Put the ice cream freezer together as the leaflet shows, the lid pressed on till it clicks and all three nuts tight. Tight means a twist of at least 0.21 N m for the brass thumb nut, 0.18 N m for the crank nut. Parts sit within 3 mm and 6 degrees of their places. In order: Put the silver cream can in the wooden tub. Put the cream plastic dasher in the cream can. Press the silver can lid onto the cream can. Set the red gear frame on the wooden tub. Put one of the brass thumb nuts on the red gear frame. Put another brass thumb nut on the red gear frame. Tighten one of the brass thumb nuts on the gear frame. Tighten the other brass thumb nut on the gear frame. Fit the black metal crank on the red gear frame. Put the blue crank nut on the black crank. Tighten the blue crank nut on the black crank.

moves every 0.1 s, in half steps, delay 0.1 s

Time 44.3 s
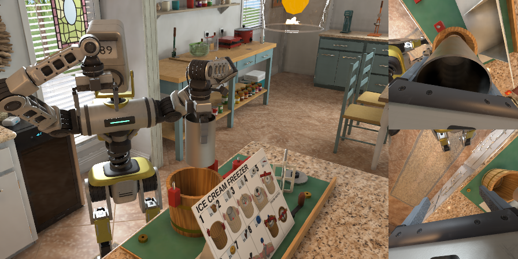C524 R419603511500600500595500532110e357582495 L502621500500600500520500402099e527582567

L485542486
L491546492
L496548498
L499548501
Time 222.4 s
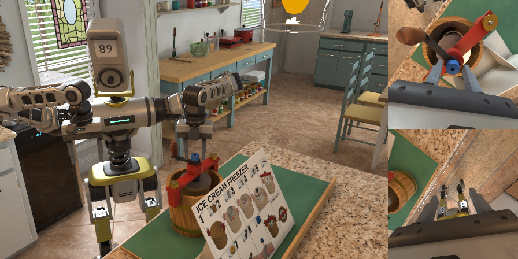C524 R417629476500600500403500476069e347588492 L499639497500600500600500491044e533594560

L500502500
L500502500500494500500
L500502500500458500500
L500500500500420500500
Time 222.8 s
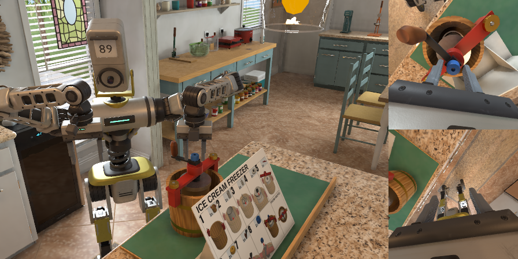C524 R417629476500600500403500476069e347588492 L499640497500600500600500497044e533594559

L501500501500404500500
L500500500499400499500e495488507
L499500501500400500500
L500500500500400500500
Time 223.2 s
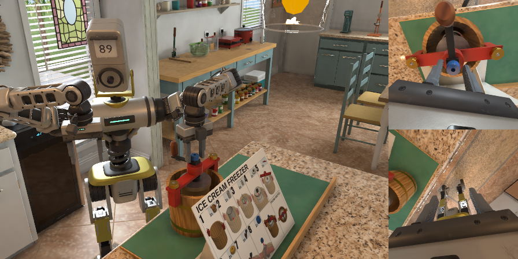C524 R417629476500600500403500476069e347588492 L499640497501600500583499556044e531590561

L500500500500400500500
L500498500500400500500e493484507
L500498500500400500500
L500500500500400500500
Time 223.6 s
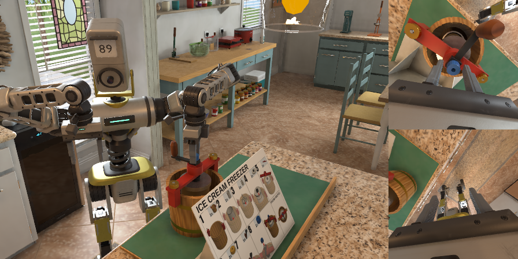C524 R417629476500600500403500476069e347588492 L499639497500600501513499599044e529586562

L500500500499400499500e494492505
L499500501500400500500e501500501
L500502500500400500500e499498501
L501502499500400500500e500500500
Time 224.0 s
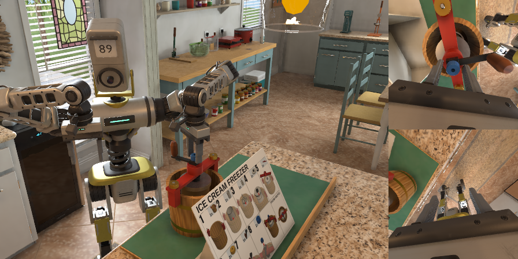C524 R417629476500600500403500476069e347588492 L498639497500600500449500586044e528584563

L499500499500400500500e500500500
L499498499500400500500e503502500
L500500500500400500500e501500501
L500500500500400500500e501502501
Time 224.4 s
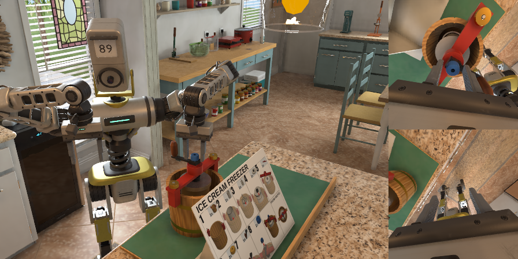C524 R417629476500600500403500476069e347588492 L498639497500600500402500519044e528584563

L500500500500400500500
L501500501500400500500e501502501
L500500500500400500500e503502500
L500502500500400500500e503504497
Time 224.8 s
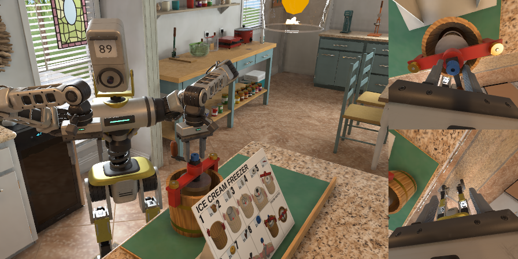C524 R417629476500600500403500476069e347588492 L498639497499600500411499455044e528584563

L500500500500400500500e499498501
L500500500500400500500e501504499
L500498500500400500500e499498499
L503500500500400500500e499498499
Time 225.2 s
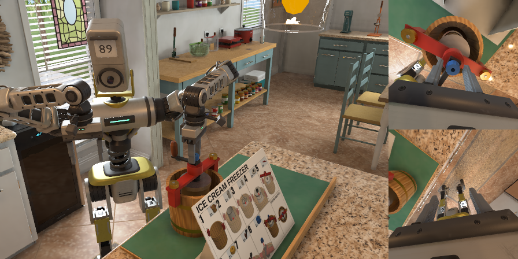C524 R417629476500600500403500476069e347588492 L498640497500600499475499403044e528584563

L501500501500400500500e497498500
L500500500500400500500
L500500500500400500500e487482503
L500498500500408500500
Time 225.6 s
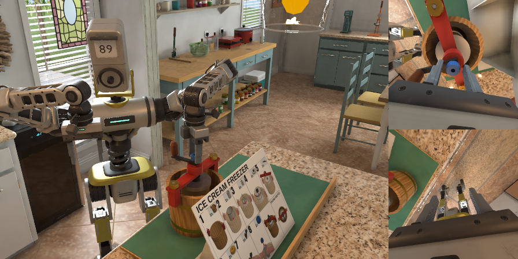C524 R417629476500600500403500476069e347588492 L499640497500600499548499412044e527583564

L500500500501442501500
hold
L500500500500498500500
L500500500500500500495
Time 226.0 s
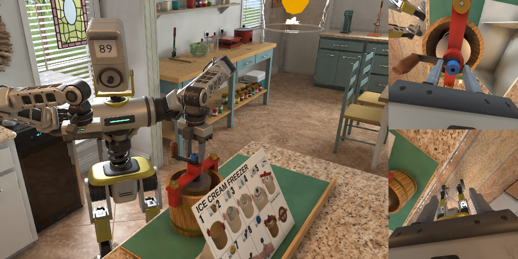C524 R417629476500600500403500476069e347588492 L499640497500600500575500434044e525580564

hold
hold
L500502500500500500495
hold
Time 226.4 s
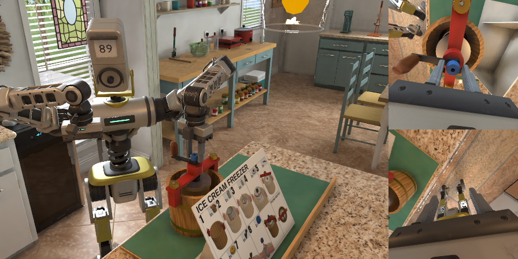C524 R417629476500600500403500476069e347588492 L499639497500600500576500435034e525580564

L500500500500500500495
hold
L500500500500500500495
hold
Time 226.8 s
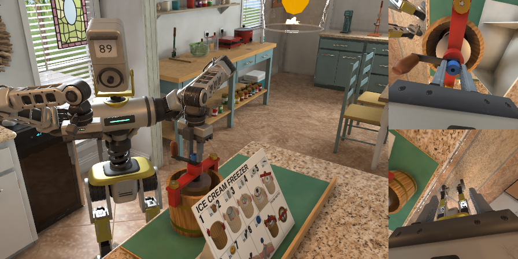C524 R417629476500600500403500476069e347588492 L499640497500600500576500435027e525580564

L501500499500500500495
L500500500500508500500
L500500500499540499495
L500500500499574499500e514520495
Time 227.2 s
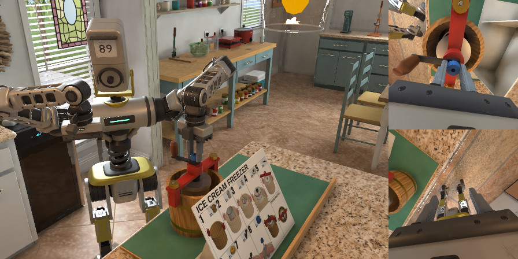C524 R417629476500600500403500476069e347588492 L499640497500600500574500433027e525580564

L500500500500590500500
L500500500500594500500
L500500500500594500500e513520494
L500500500500594500504
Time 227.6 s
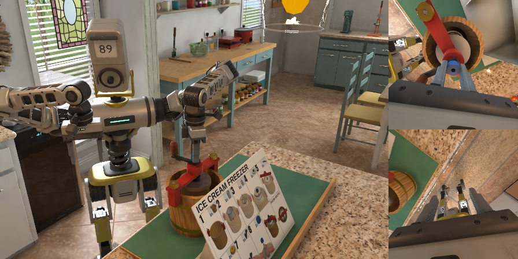C524 R417629476500600500403500476069e347588492 L499640497500600500512500401027e528584563

L500500500500594500500
L500500500500594500500e512520492
L499500499500594500500
L499500499500594500500
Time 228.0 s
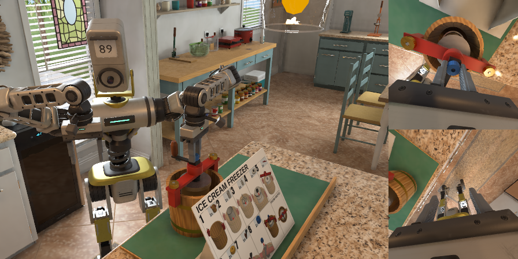C524 R417629476500600500403500476069e347588492 L498640497500600500445500416027e530588562

L499500499500594500500e510518494
L499498499500594500500
L499498499500594500500
L499500499500594500500
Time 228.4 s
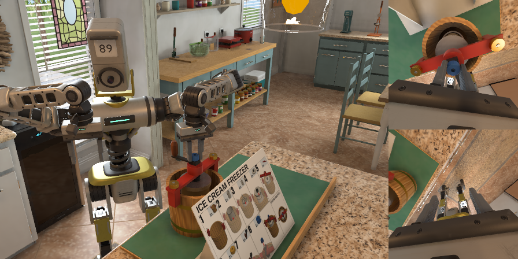C524 R417629476500600500403500476069e347588492 L498640497500600500404500472027e532592560

L499500499500594500500
L499500499500594500500
L499500499500594500500e499498501
L500500500500592500500
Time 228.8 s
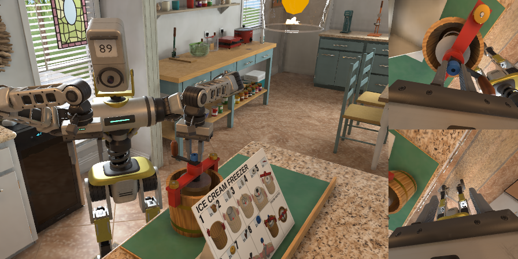C524 R417629476500600500403500476069e347588492 L498640497500600500409500541027e533593560

L500500500500592500500
L500500500500594500500e497494503
L500498500500594500500
L500498500500594500500
